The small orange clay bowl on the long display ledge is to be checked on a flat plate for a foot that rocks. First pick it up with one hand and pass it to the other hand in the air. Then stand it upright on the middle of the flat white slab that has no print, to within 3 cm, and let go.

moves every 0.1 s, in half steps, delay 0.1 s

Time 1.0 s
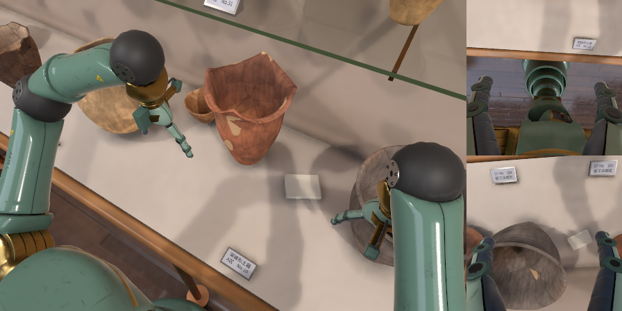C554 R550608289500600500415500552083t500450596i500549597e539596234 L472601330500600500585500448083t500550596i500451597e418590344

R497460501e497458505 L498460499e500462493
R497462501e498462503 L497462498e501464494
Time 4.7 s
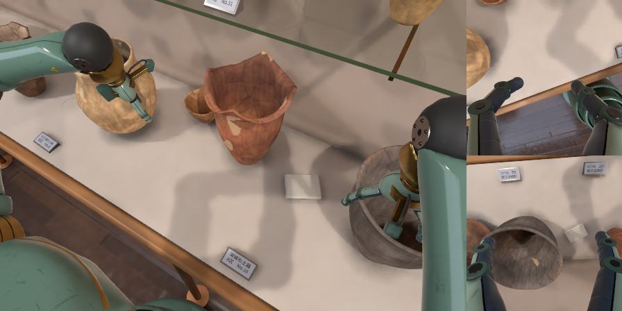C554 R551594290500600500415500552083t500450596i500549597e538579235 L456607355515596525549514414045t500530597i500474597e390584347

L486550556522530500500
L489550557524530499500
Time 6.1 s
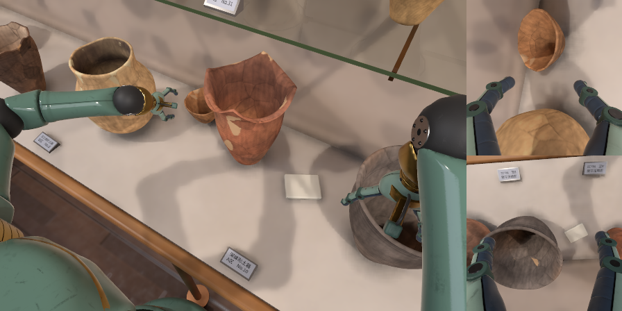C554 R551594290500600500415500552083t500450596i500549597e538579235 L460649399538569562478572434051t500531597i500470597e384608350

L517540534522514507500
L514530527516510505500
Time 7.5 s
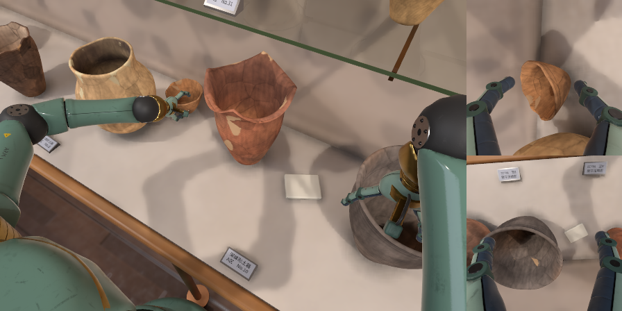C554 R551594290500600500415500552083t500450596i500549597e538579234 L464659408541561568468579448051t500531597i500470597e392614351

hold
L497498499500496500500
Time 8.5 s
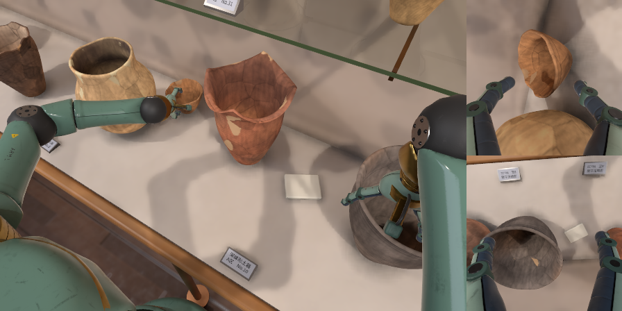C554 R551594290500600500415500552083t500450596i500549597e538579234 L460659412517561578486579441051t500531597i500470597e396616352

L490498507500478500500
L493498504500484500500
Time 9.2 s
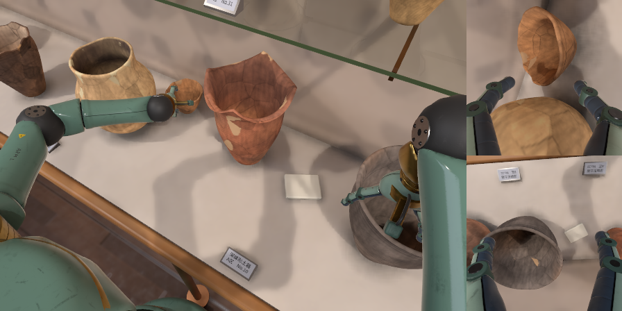C554 R551594289500600500415500552083t500450596i500549597e538579234 L457659414504561579496579439051t500531597i500470597e400617352

L502518508
L504534516
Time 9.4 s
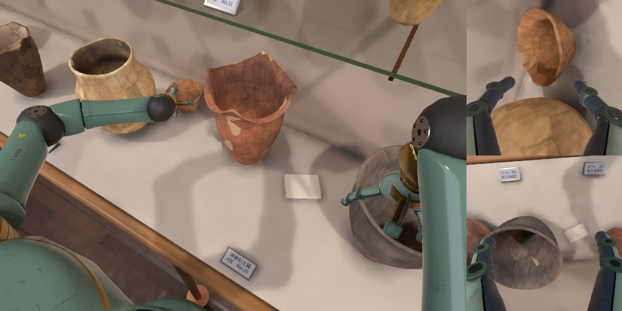C554 R551594289500600500415500552083t500450596i500549597e538579234 L458659414504561579496579439051t500531597i500470597e400617352

L505546522
L503548523499500498500
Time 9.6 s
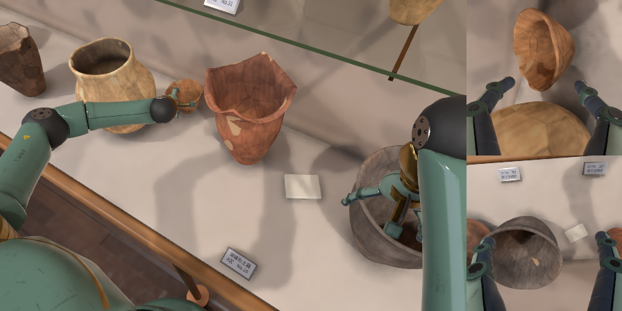C554 R551594289500600500415500552083t500450596i500549597e538579234 L458663416504561579496579439051t500531597i500470597e402619352

L499546521
L500538518
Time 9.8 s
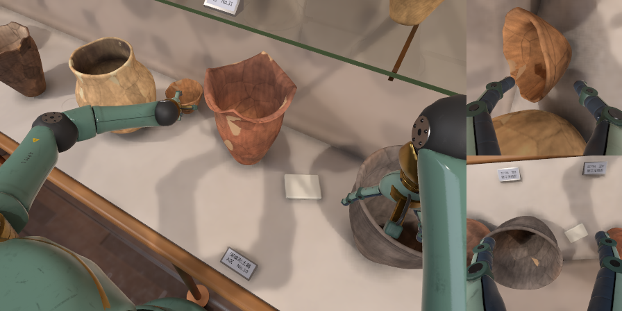C554 R551594290500600500415500552083t500450596i500549597e538579234 L459669419504561579496579439051t500531597i500470597e406622352

L500528513
L499518507
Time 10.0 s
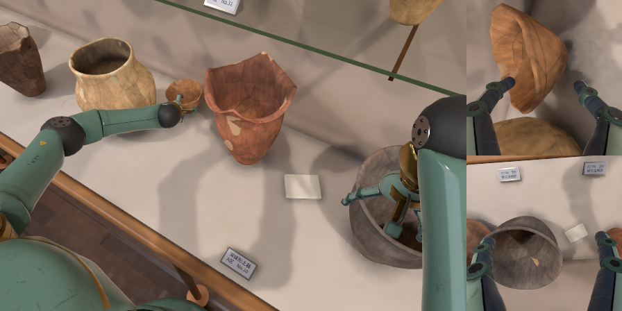C554 R551594290500600500415500552083t500450596i500549597e538579234 L459673421505561579496579439051t500531597i500470597e409624351

L498510505
hold
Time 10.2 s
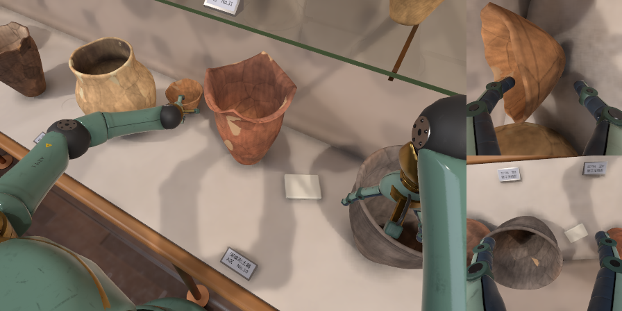C554 R551594290500600500415500552083t500450596i500549597e538579234 L459676422505561579496579439051t500531597i500470597e411626351

hold
hold
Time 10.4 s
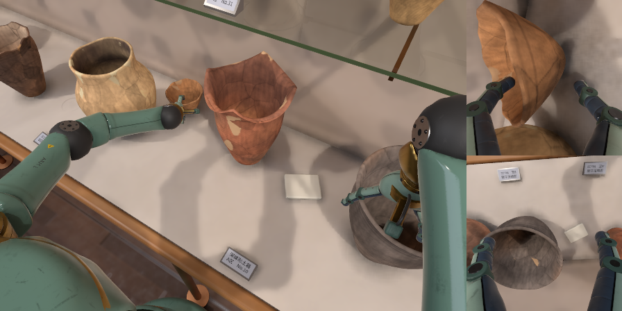C554 R551594289500600500415500552083t500450596i500549597e538579234 L459676423505561579496579439051t500531597i500470597e412626350

R493500499501500502500t500508500i500488500 Lt500495500i500505500
R489504501502502504500t500512500
R485506505504504504500t500511499i500490499
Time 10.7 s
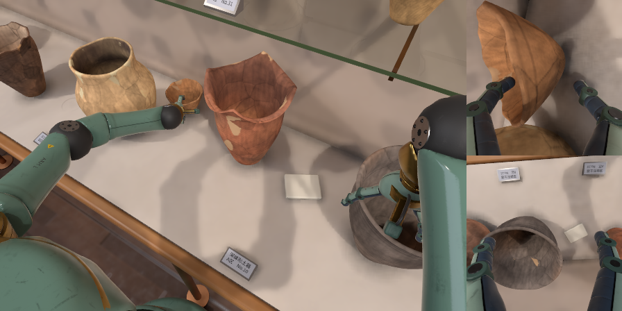C554 R550594290500600500415500552083t500453597i500546597e538580234 L459676423505561579496579439049t500530597i500470597e412626350

R481510507507504505500t500508499i500491499 Lt500496500i500505500
R478514509509506509500t500507500i500496500 Lt500496500i500505500
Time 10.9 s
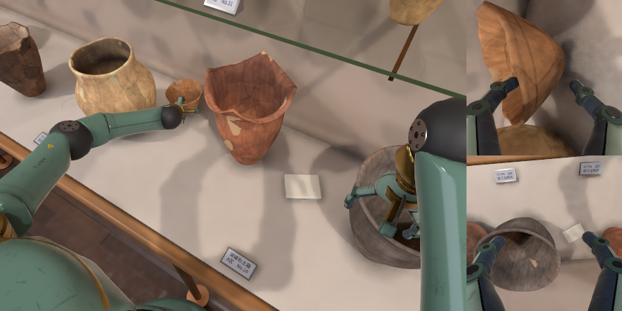C554 R549595290498600502415497553065t500462597i500537597e538580234 L459676423505561579496579439042t500527597i500474597e411626350

R472518512510506511500t500503501 Lt500495500i500505500
R467522514513508512500t500503501i500487499 Lt500495500i500505500
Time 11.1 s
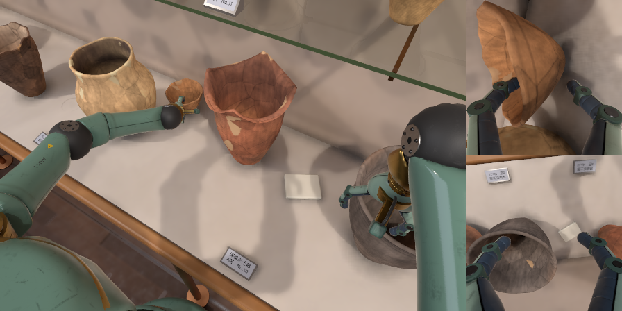C554 R547596291495600505417493555057t500466596i500533597e539581233 L459676423505561579496579439037t500525597i500476597e411626350

R464526518514508515500t500498500i500498500 Lt500494500i500505500
R464528518515508517500t500501499 Lt500494500i500506500
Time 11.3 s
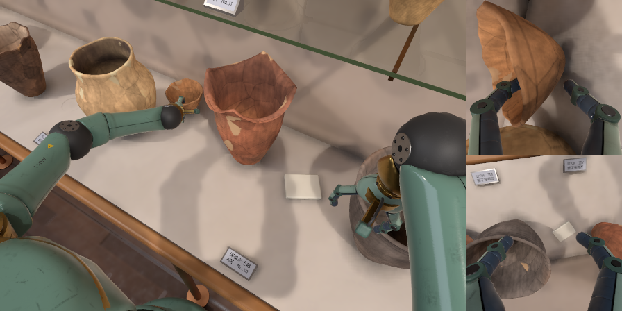C554 R543599293491599510419487557053t500467597i500530597e539583232 L459676423505561579496579439031t500522597i500479597e411626350

R464528518514510515500i500504500 Lt500494500i500506500
R464530518514510515500t500502500 Lt500494500i500506500
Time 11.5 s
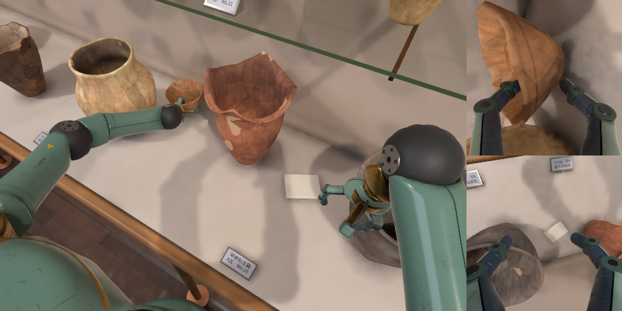C554 R539602296485598516422478558051t500467597i500529597e540585231 L459676423505561579496579439024t500518597i500482597e411626350

R465532520514510515500 Lt500494500i500506500
R468532521515510517500 Lt500494500i500506500
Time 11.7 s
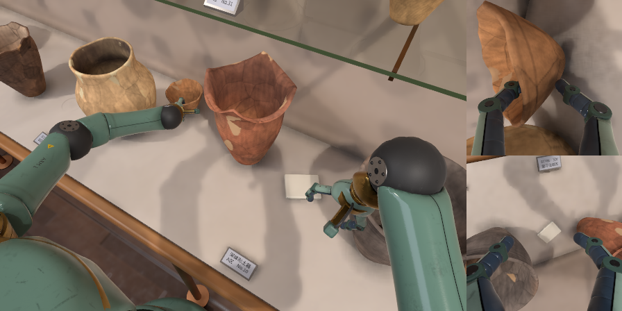C554 R535606298480596522426471560051t500468596i500530597e540588230 L459676423505561579496579439017t500514597i500486597e411626350

R469532523517510516500 Lt500494500i500506500
R469532523516510514500 Lt500494500i500506500
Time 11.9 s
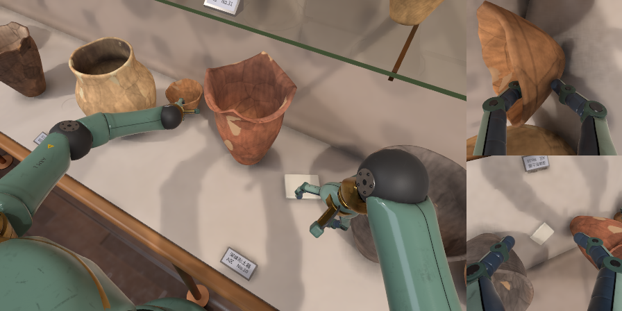C554 R532610301475593528430463561051t500469597i500531597e541590229 L459676423505561579496579439010t500510597i500489597e411626350

R470534520514508515500 Lt500494499i500506499
R472534521514508515500 Lt500494497i500509496
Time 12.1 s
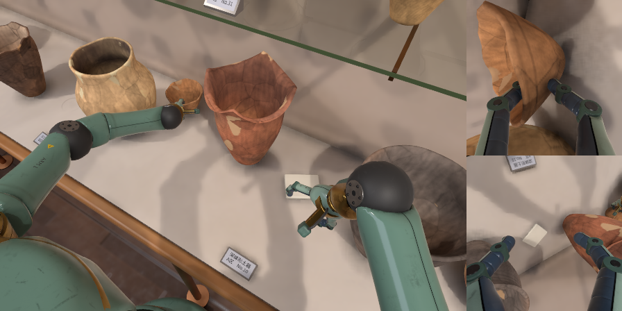C554 R529613303471589535435455561051t500469597i500531597e541592228 L459676423505561579496579439005t500507597i500492598e412626350

R473536522516510514500 Lt500485491i500522486
R475538522516510514500e501510497 Lt500477483i500532473
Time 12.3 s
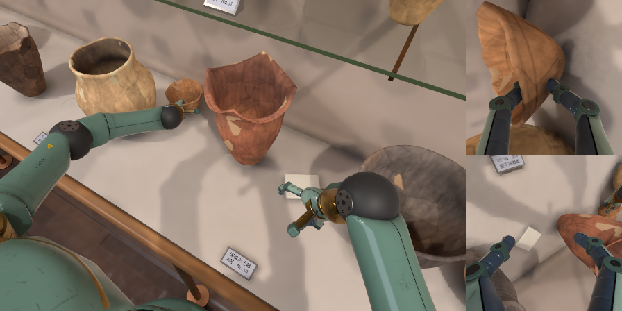C554 R526617306467585540440448560051t500469597i500531597e542595227 L459676423505561579496579439003t500506597i500492598e411626350

R477538521515510517500 Lt500476481i500533470
R477536521515510517500 L502490495t500477483i500533470
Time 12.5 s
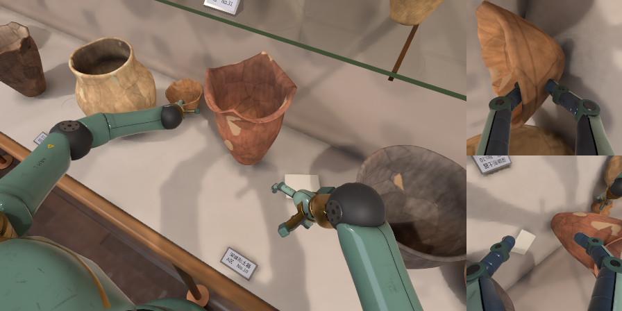C554 R523622309464581547445441559051t500469597i500531597e542596226 L459676423505561579496579439000t500504596i500493597e412626350

R479538520514508515500 L507480492t500478484
R482536518513508512500 L510468484502504499500
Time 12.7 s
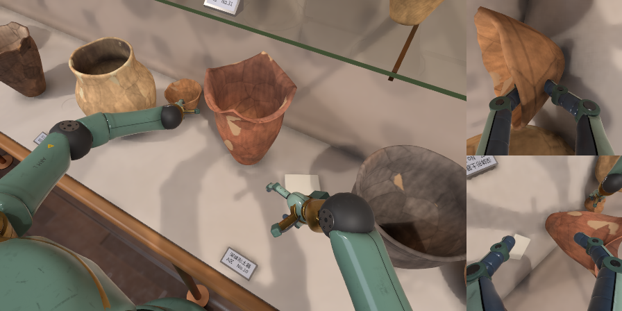C554 R520626311460575553452434558051t500469597i500531597e542598226 L459676422505561579496579439000t500504595i500493597e411626350

R486532516513508512500 L513460473502508499500
R486528512512506510500 L510462453500518500500
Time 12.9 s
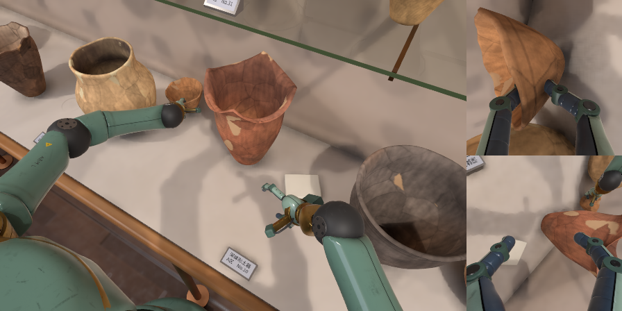C554 R519630314458571557457429556051t500469597i500531597e542600226 L461673421506561579495579439000t500504595i500494597e410624351

R489524510509506509500 L501466435500530500500
R491520509506504508500 L488474423502536499500
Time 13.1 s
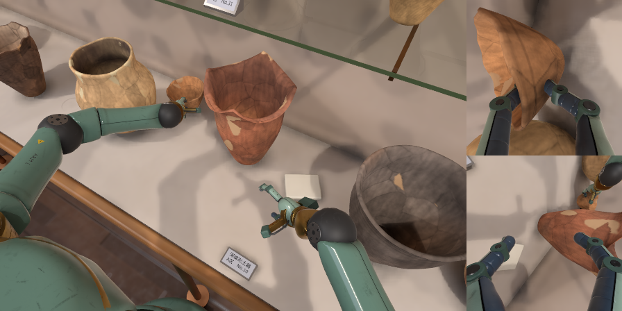C554 R517633315457566562461425553051t500469597i500531597e543601226 L462669416511561578492579439000t500504595i500494597e405622352

R492516506504504504500 L478482417502536499500
R493510504504502503500 L474488417500538500500e424482487
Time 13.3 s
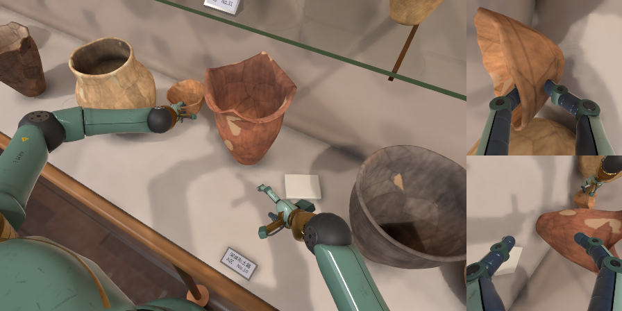C554 R516636317456563564465422552051t500469597i500531597e543602226 L462666408521561576484579441000t500504595i500494597e396620352

R495504503504502503500 L469490417500538500500e428484482
L467492418502538499500e430488477
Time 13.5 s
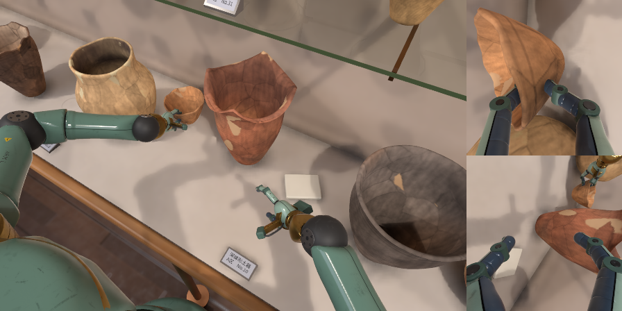C554 R516637317456562565466421552051t500469597i500531597e543602227 L459665399532561572476579444000t500504595i500494597e388618350

R499500498 L468492420502538499500
L471490421500538500500t500479485i500533469
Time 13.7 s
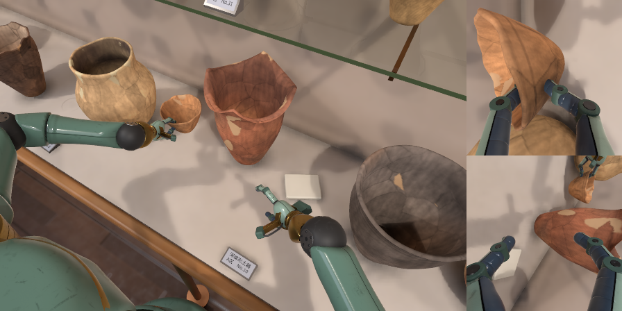C554 R516637318456561566467421551051t500469597i500531597e543602227 L456664390542561567468579448000t500504595i500494597e379616347

L475488421501538502500
L483488421502538499500
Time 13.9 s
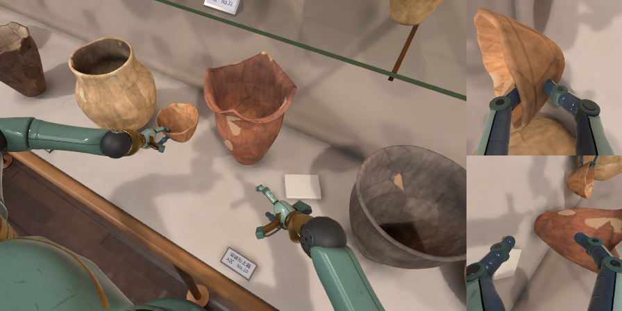C554 R516638318456561566467421551051t500469597i500531597e543602227 L453663381551561561461579453000t500504595i500494597e372615344

L492488423502538499500
L503488427500538500500
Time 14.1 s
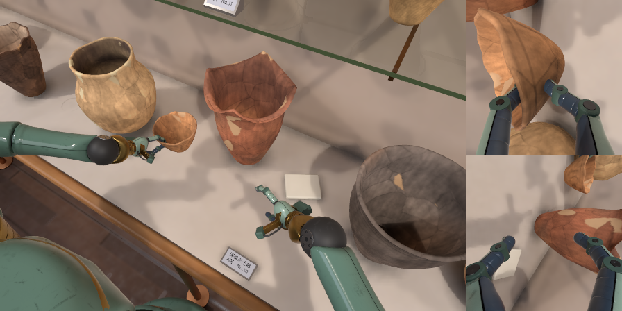C554 R516638318456561566467421551051t500469597i500531597e543602227 L451662372559561553455579460000t500504595i500494597e366614341

L515486432500538500500
L528486436500538500500
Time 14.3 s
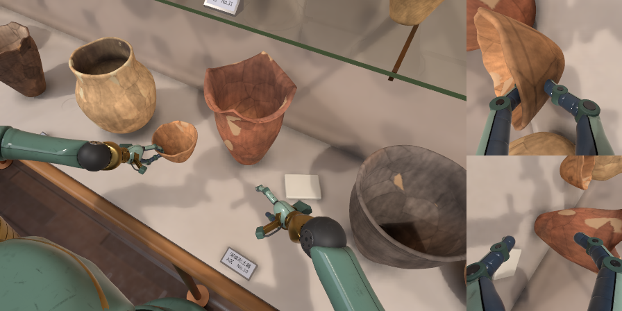C554 R516638318456561566467421551051t500469597i500531597e543602227 L452661364566561544449579467000t500504595i500494597e364613339

L540484442502538499500
L549484446502538499500
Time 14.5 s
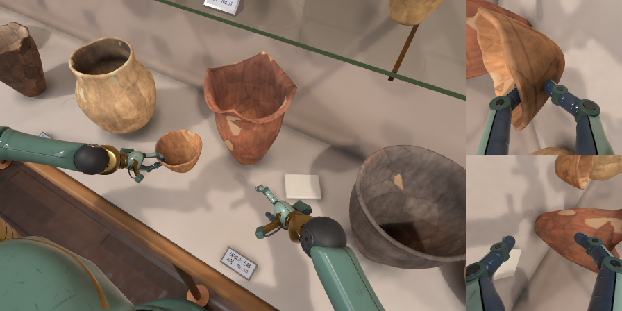C554 R516638318456561566467421551051t500469597i500531597e543602227 L455659357572561533444579474000t500504595i500494597e364613339

L556486451500538500500e550484533
L563488457499532498500e564482537
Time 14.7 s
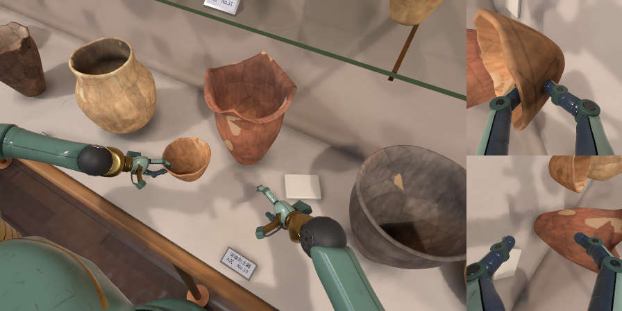C554 R516638318456561566467421551051t500469597i500531597e543602227 L460658351576561523441579483000t500504595i500494597e367612341

L570488460501524497500e570490536
L573490458502514499500t500479486i500533468
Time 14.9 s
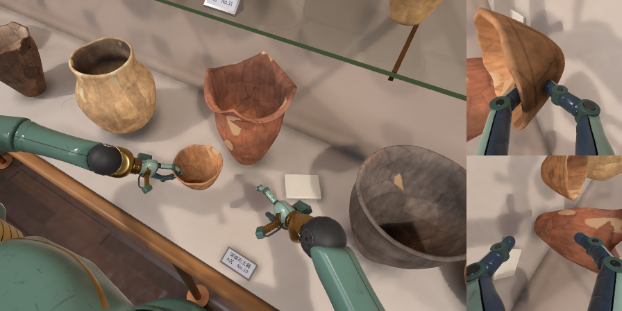C554 R516638318456561566467421551051t500469597i500531597e543602227 L467657346578561513440579490000t500504595i500494597e374610345

L573490458
L565492465
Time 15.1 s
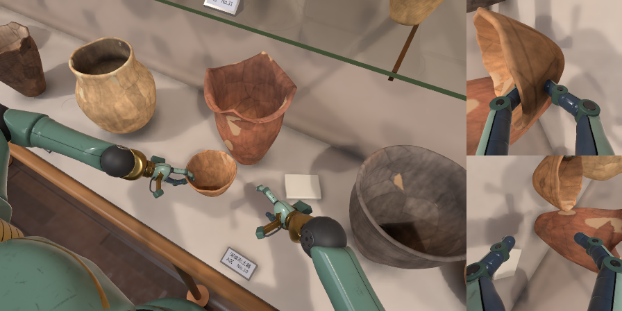C554 R516638318456561566467421551051t500469597i500531597e543603227 L476656341579561508439579495000t500504595i500494597e383610349

L555494472
L539496480
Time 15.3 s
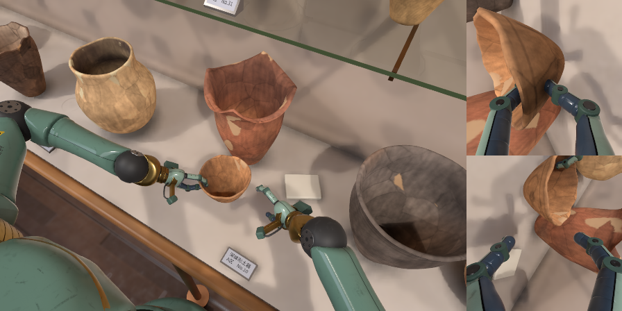C554 R516638318456561566467421551051t500469597i500531597e543603227 L484655337579561508439579495000t500504595i500494597e391612351

L524496486
L510498493499500498500
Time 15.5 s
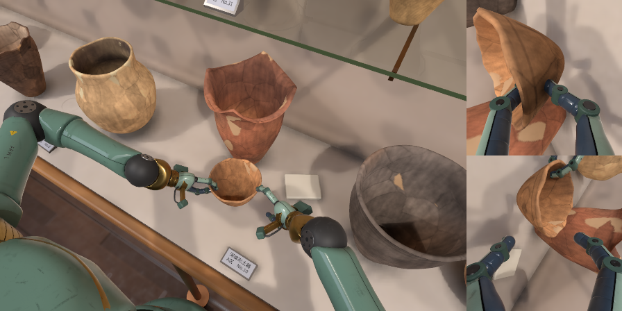C554 R516638318456561566467421551051t500469597i500531597e543603227 L489655335579561508439579495000t500504595i500494597e397613352

hold
hold
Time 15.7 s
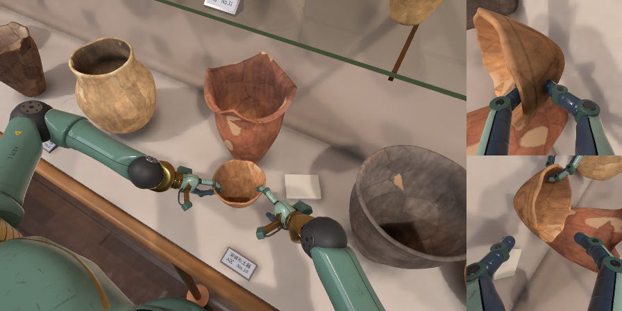C554 R516638317456561566467421551051t500469597i500531597e543603227 L490655334579561508439579494000t500504595i500494597e399613352

hold
R497498499
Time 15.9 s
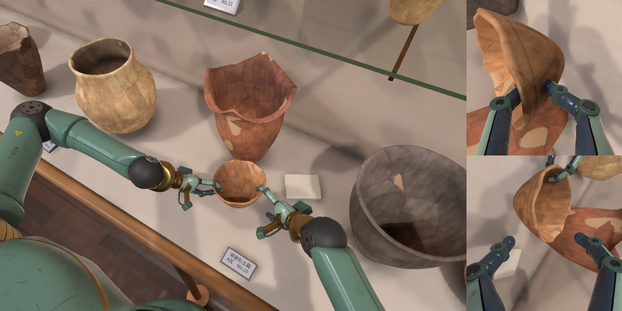C554 R516638317456561566467421551051t500469597i500531597e543603227 L490655334579561508439579494000t500504595i500494597e398614352

R495496498
L497496499
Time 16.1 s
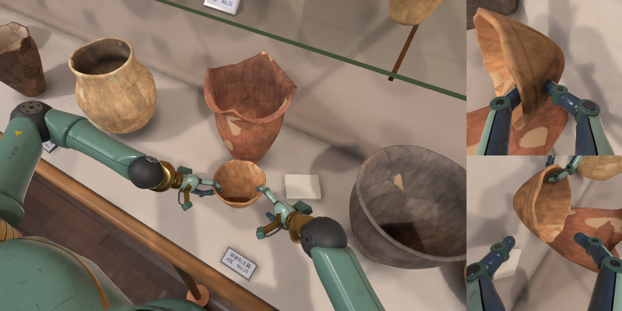C554 R516638318456561566467421551051t500469597i500531597e543603227 L490655334579561508439579494000t500504595i500494597e398614352

hold
Lt500480486i500533467
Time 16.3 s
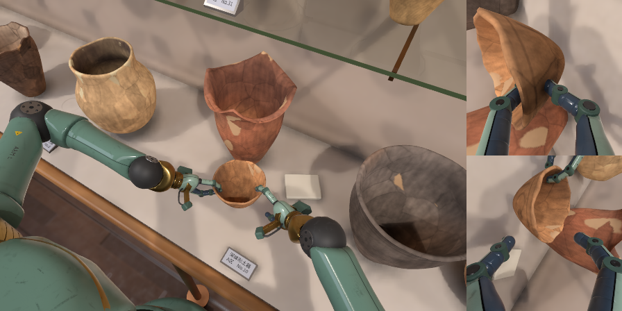C554 R515637317456561566467421551051t500469597i500531597e543602227 L490655334579561508439579494000t500504595i500494597e398613352

hold
hold
R494506505
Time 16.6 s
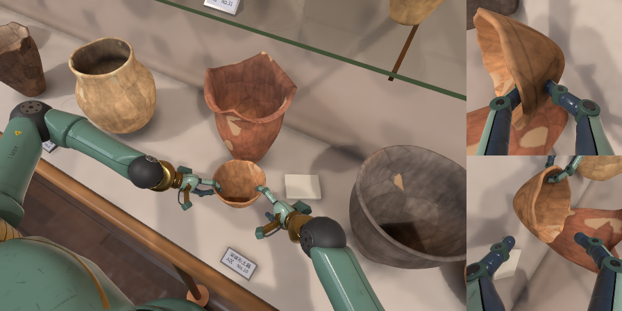C554 R515637317456561566467421551051t500469597i500531597e543602227 L490655334579561508439579494000t500504595i500494597e398613352

R490516512499500498500
R487530518496498497500
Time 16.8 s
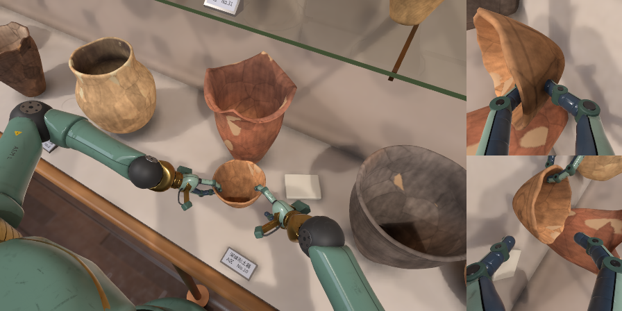C554 R515639318456561566467421551051t500469597i500531597e543602228 L490655334579561508439579494000t500504595i500494597e398613352

R483540524
R482546522496500497500
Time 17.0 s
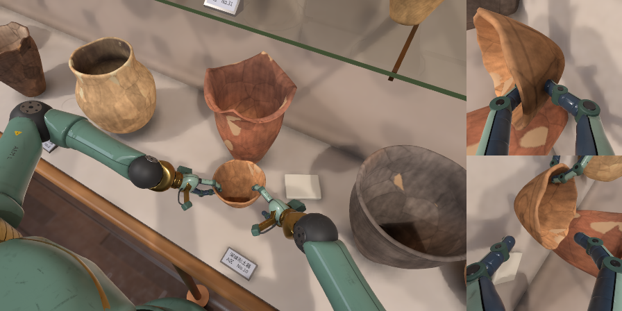C554 R513643321456562565466422552051t500469597i500531597e544602231 L490655334579561508439579494000t500504595i500494597e398613352

R485544519e506498542
R487538513498500496500e501496538
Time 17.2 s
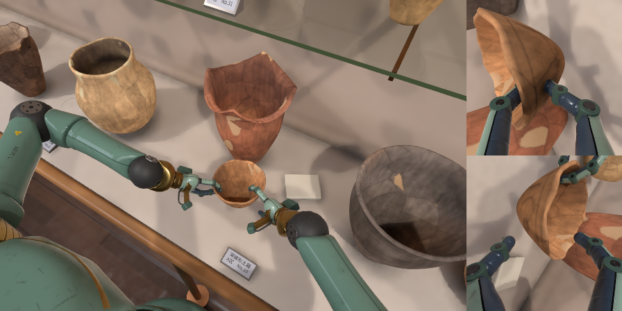C554 R512648323457564564465423553051t500469597i500531597e544603236 L490655334579561508439579494000t500504595i500494597e398613352

R489530510
R492520506
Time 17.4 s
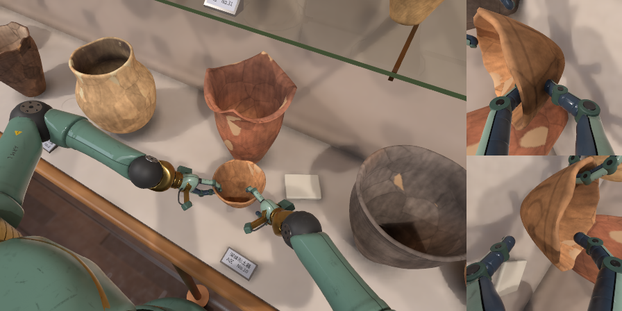C554 R511652325457564564464423553051t500469597i500531597e544602239 L490655334579561508439579494000t500504595i500494597e398613352

R495510503
R496504502 Lt500480487i500533466
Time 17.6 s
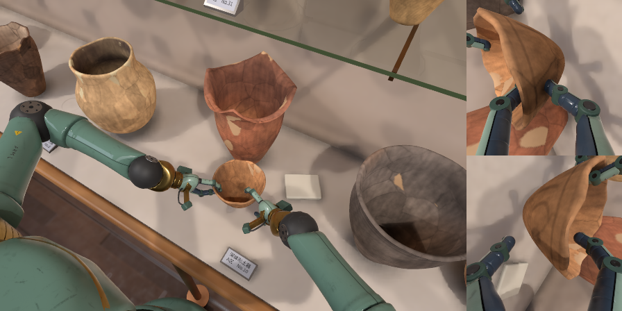C554 R510654326458564564464424553051t500469597i500531597e544602241 L490655334579561508439579494000t500504595i500494597e398613352

hold
hold
